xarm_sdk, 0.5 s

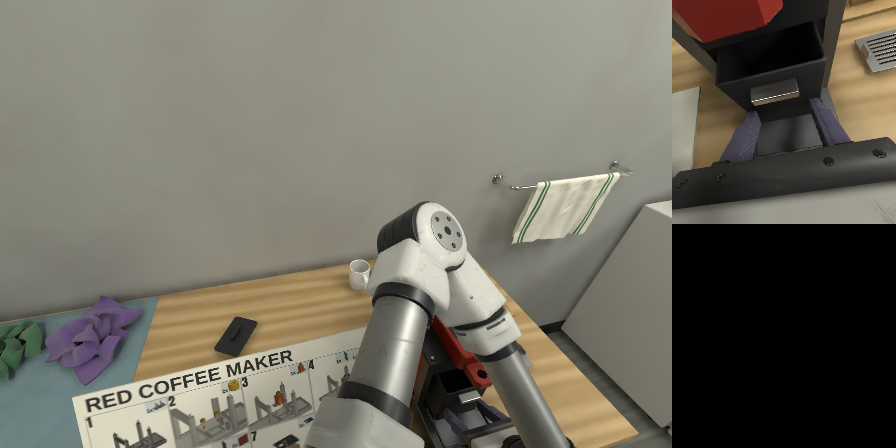R 453 -320 69, 79 1 -61, 1 -100 0, 60. Base. Camera 256 -21 679, 80 -19 -57, -23 -97 0
arm.set_servo_cartesian([453.1, -319.9, 69.0, -179.9, -52.1, 0.3])
arm.set_gripper_position(466)
base.move(0.0, 0.0, 0.0)

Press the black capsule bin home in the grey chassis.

arm.set_servo_cartesian([483.2, -319.4, 69.0, -180.0, -52.1, 0.3])
base.move(0.0, -0.1, 0.0)
